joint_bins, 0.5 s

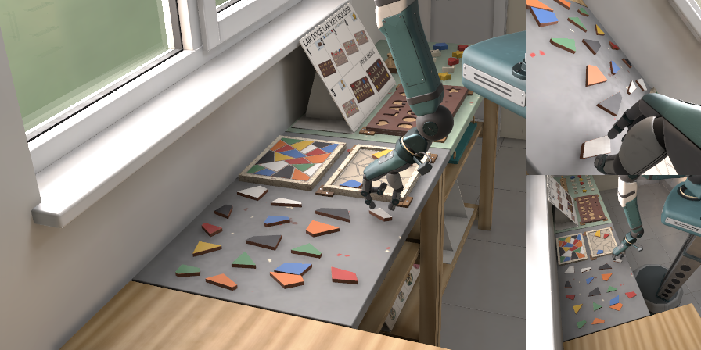R joints -44 76 123 -57 -9, 319 265 30, 7 -6 -100, 63 78 0, 16, tips 15 25 124, 15 69 125, 7 44 75. Torso joints 816. Base. Camera -1030 974 866, 85 -28 -44, -34 -94 -8

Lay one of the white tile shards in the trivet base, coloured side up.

121 131 127 118 63 41 128 128 128 128 128 128 128 128 128 128 128 128 128
